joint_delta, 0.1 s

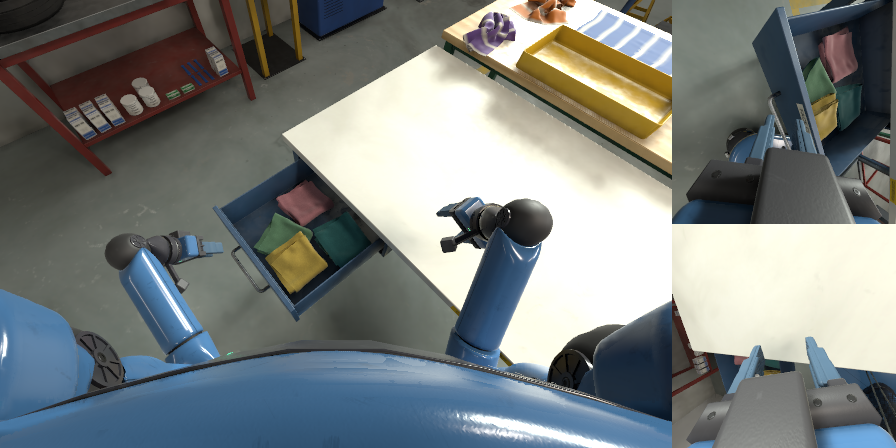R joints 18 -6 139 15 -107 40, 426 -268 927, 46 12 -88, -66 -61 -43, 60. L joints 38 -5 110 33 -99 -20, 418 328 796, 38 -38 -84, 9 -89 44, 28. Torso joints 637. Base. Head 0 62. Camera 95 0 1544, 47 0 -88, 0 -100 0

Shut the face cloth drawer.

L523487467541518517500 B500500500
